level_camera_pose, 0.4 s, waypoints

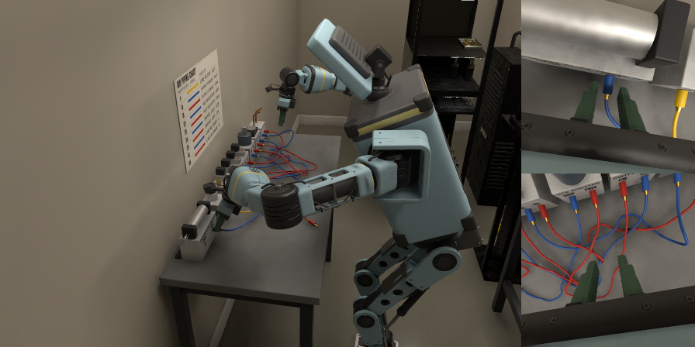R 65 728 1804, -17 98 4, 22 0 98, 28. L -174 851 1203, -39 91 10, 23 0 97, 28. Base. Camera 916, -2 48 88, 100 4 0
R516682701483598504522500598028 L456713551461591510523500597028 B500500500

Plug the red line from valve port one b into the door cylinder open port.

L473695547460591509523500597028 B499501500
